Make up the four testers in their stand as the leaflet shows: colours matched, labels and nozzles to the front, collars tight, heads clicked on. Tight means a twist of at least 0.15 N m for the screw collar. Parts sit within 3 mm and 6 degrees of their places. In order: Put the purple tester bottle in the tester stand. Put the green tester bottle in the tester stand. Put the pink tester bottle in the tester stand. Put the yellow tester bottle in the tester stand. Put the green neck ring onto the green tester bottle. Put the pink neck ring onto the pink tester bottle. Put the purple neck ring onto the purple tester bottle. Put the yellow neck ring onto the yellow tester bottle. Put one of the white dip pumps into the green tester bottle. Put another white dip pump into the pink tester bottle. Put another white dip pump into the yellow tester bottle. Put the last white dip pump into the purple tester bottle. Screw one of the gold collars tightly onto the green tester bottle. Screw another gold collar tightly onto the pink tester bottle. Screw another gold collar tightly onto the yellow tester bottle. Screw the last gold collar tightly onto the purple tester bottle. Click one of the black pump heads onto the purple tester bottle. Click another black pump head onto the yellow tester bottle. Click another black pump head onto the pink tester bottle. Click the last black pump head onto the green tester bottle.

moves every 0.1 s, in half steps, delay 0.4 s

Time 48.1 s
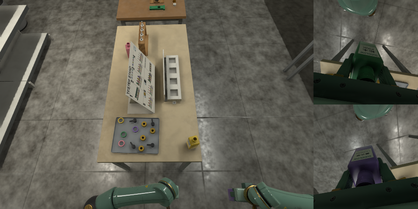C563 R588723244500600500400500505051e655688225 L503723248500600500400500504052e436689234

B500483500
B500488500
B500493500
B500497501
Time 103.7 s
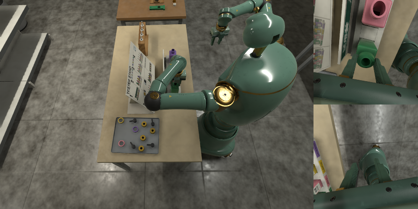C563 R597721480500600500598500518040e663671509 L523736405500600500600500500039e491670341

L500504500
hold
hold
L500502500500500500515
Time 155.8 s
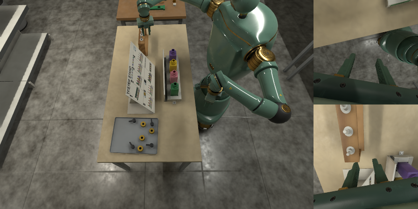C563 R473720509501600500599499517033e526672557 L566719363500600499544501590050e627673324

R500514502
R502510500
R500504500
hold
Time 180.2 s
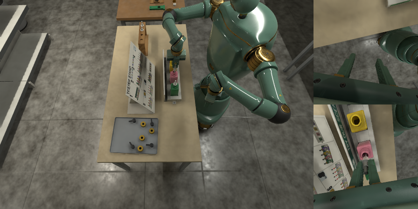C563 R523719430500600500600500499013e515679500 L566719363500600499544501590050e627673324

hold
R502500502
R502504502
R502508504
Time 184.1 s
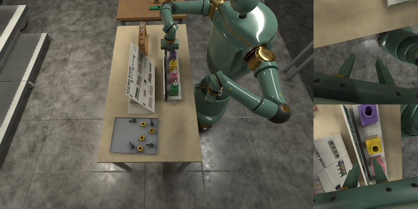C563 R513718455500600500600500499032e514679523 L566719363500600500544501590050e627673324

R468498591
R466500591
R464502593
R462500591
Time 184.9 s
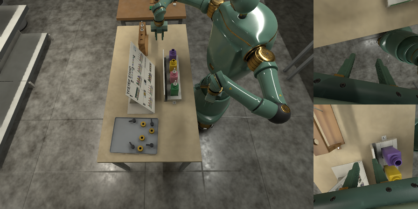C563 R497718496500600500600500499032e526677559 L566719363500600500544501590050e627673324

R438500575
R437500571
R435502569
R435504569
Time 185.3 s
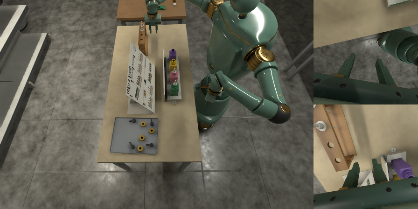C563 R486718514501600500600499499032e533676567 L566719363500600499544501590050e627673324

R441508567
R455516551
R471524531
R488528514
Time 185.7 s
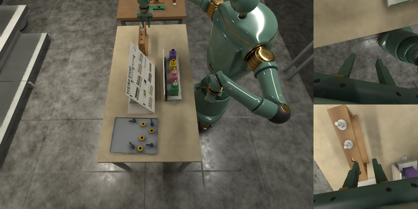C563 R472719530501600500600499499032e533675568 L566719363500600499544501590050e627673324

R498528502
R500528498
R500528500
R500528500
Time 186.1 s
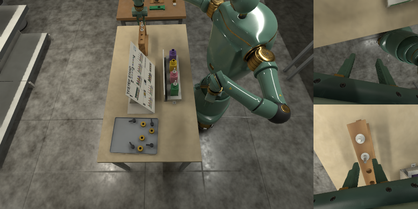C563 R463723540501600500600499499032e531675565 L566719363500600499544501590050e627673324

R502526502
R502518500
R502512500
hold
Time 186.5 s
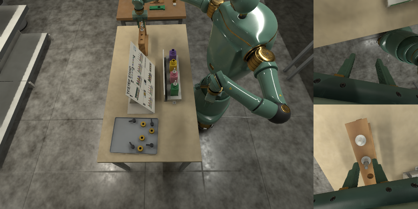C563 R463730540500600500600500499032e531678565 L566719363500600499544501590050e627673324

hold
hold
R500500500500500500494
hold
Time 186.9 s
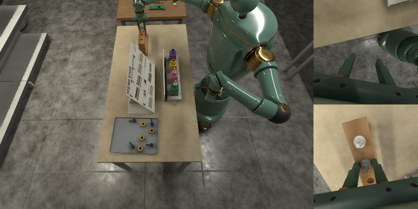C563 R463734540500600500600500499032e531680565 L566719363500600499544501590050e627673324

R502498500500500500494
R502498500500500500494
R500498500500500500494
R500500500500500500494
R502500500500500500494
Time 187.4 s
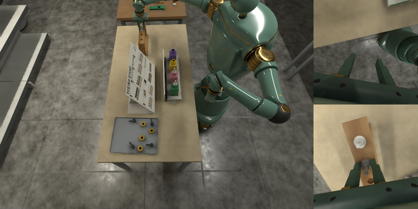C563 R463734540500600500600500499026e531680565 L566719363500600499544501590050e627673324

R502500500500500500495
hold
R500500500500500500496
R500500500500500500504
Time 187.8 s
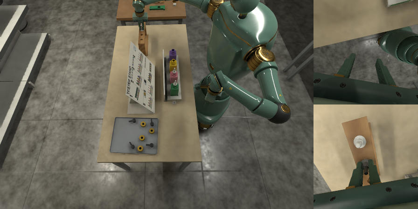C563 R463734540500600500600500499014e531680565 L566719363500600499544501590050e627673324

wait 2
R500496500
R500490500
R502482500
R502474498
R502470498
R502466500
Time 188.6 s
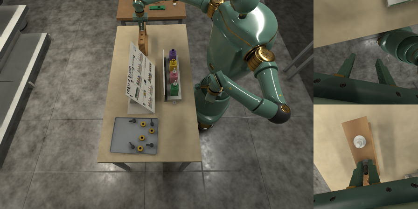C563 R463733540500600500600500499013e531680565 L566719363500600499544501590050e627673324

R500458502
R498450502
R500436498
R500424498
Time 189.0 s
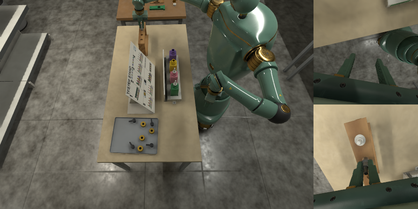C563 R463728540500600500600500499013e531678565 L566719363500600499544501590050e627673324

R500420500
R502422502
R508428494
R520438480
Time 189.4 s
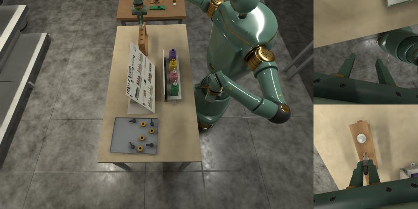C563 R463717540500600500600500499013e530673564 L566719363500600499544501590050e627673324

R541462457
R555486437
R561496431e506514514
R563500429
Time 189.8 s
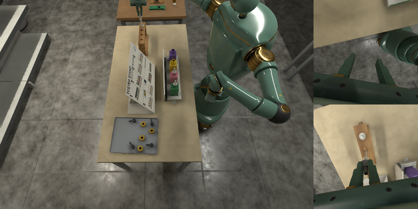C563 R464700540500600500600500499013e530665562 L566719363500600499544501590050e627673324

R563500429
R565498427
R564500425
R562504421
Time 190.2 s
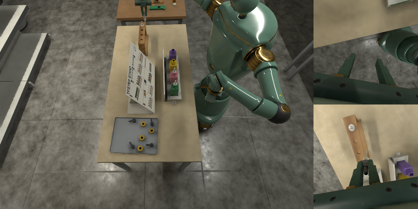C563 R474695528499600501600501499013e532664564 L566719363500600499544501590050e627673324

R558506417
R556504415
R552500415
R548498413
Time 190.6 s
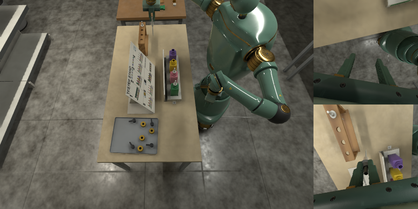C563 R488695512500600501600500499013e531666564 L566719363500600499544501590050e627673324

R546500411
R546502409
R546500411
R544498415
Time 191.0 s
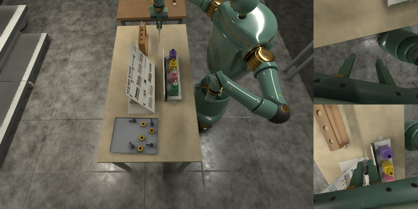C563 R500696494500600501600500499013e526666556 L566719363500600499544501590050e627673324

R541498427
R537500439
R537500447e493494450
R537500453
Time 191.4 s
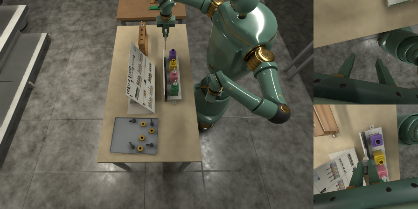C563 R510696474500600501600500499013e519666541 L566719363500600499544501590050e627673324

R529500467
R516500480
R506498492
hold
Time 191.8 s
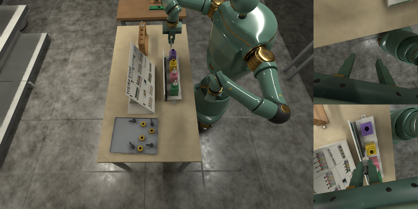C563 R518696460500600501600500499013e516665527 L566719363500600499544501590050e627673324

hold
hold
hold
R502504502
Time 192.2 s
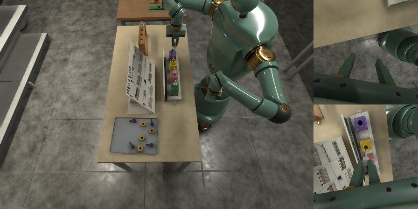C563 R522696454500600500600500499013e515665522 L566719362500600499544501590050e627673324

R502508502
R500514504
R500522506
R502534506
R502540504
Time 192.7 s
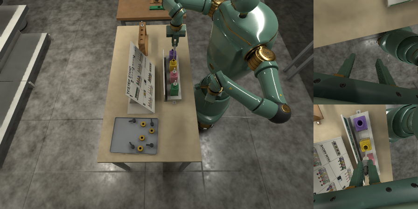C563 R523696455500600500600500499013e515666522 L566719363500600499544501590050e627673324

R504544502
R504544502
R500544502
R500542504
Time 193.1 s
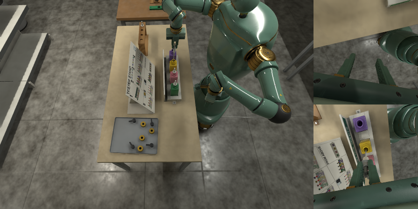C563 R523703455500600500600500499013e515669524 L566719363500600499544501590050e627673324

R502538502
R502536500
R502528498
R502516498
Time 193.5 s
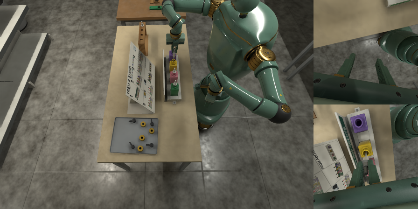C563 R523712456500600500600500499013e515676525 L566719363500600499544501590050e627673324

R502506500
hold
hold
hold
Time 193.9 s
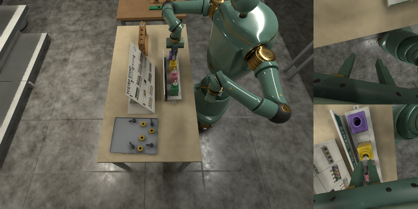C563 R523720456500600500600500499013e515681526 L566719363500600499544501590050e627673324

R498500500
R498502498
R498506498
R500508498
R500514500
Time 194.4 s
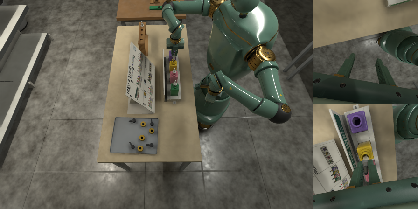C563 R523720456500600500600500499013e515681526 L566719363500600499544501590050e627673324

R500520500
R500524498
R500526498
R500524500
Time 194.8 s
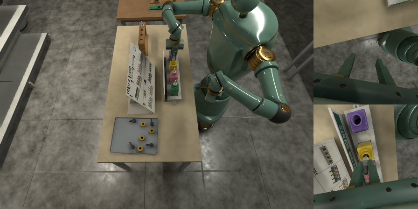C563 R523722455500600500600500499013e515682525 L566719363500600499544501590050e627673324

R500522500
R502514500
R502508500
R500504502
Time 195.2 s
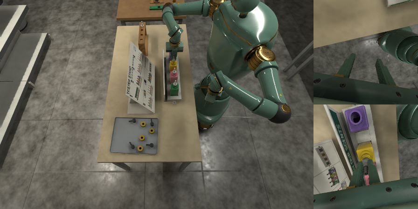C563 R522727455500600500600500499013e515685525 L566719363500600499544501590050e627673324

hold
hold
hold
R502498500500500500519
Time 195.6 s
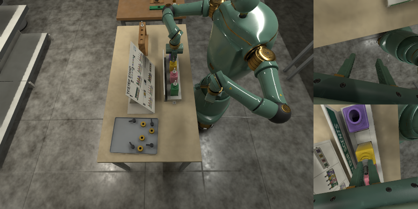C563 R522730455500600500600500499013e515687526 L566719363500600499544501590050e627673324

hold
hold
hold
hold
hold
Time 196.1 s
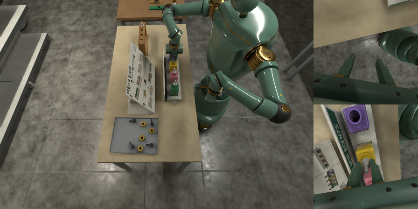C563 R522730455500600500600500499031e515688526 L566719363500600499544501590050e627673324

R500488500e498500496
R500470500
R496446504
R490432516
R475454546
R459482573
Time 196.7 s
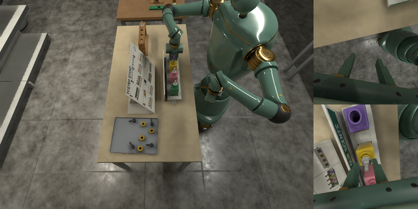C563 R522729455500600500600500499032e515688526 L566719363500600499544501590050e627673324

R452498587
R452500587
R454500585e528498577
R452498587
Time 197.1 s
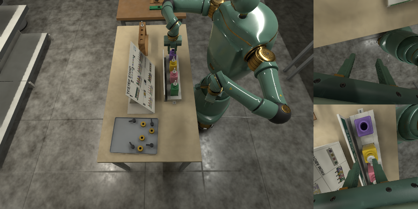C563 R518718462500600500600500499032e515680530 L566719362500600500544501590050e627673324

R450498591
R450498593
R454500591
R454502587
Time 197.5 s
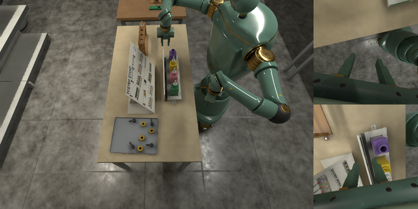C563 R507718481500600500600500499032e521678548 L566719362500600500544501590050e627673324

R454502581
R452500577
R446502579
R442504585
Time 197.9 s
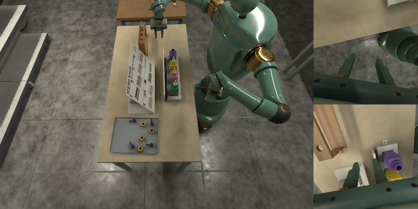C563 R496718501501600500600499499032e529677562 L566719363500600499544501590050e627673324

R442502589
R444500591
R448498589
R450500587
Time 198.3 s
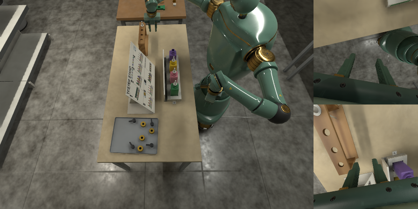C563 R485719519501600500600499499032e535676569 L566719363500600499544501590050e627673324

R448502585
R448506579
R465516557
R481524534
